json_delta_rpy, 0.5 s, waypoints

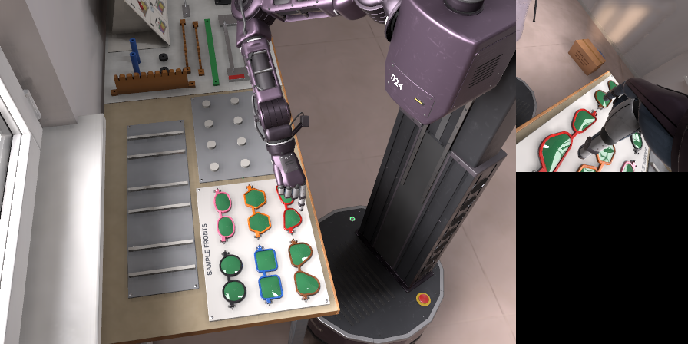R 316 -85 86, 3 2 -100, 17 98 2, 55, tips 12 -7 104, 13 85 105, 5 37 62, -8 34 56, -18 32 50. Base. Camera 761 428 1119, -32 -48 -82, -83 55 1

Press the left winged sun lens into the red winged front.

{"arm": {"position": {"x": -29.4, "y": -49.2, "z": 54.9}, "rotation": {"roll": 0.0, "pitch": 0.2, "yaw": 0.0}, "thumb": {"thumb_x": 0.1, "thumb_y": 0.0, "thumb_z": -0.3}, "index": {"index_x": -0.1, "index_y": -0.4, "index_z": -0.1}, "middle": {"middle_x": 0.0, "middle_y": -0.1, "middle_z": 0.0}, "ring": {"ring_x": 0.0, "ring_y": 0.0, "ring_z": 0.1}, "little": {"little_x": 0.1, "little_y": 0.0, "little_z": 0.0}}}
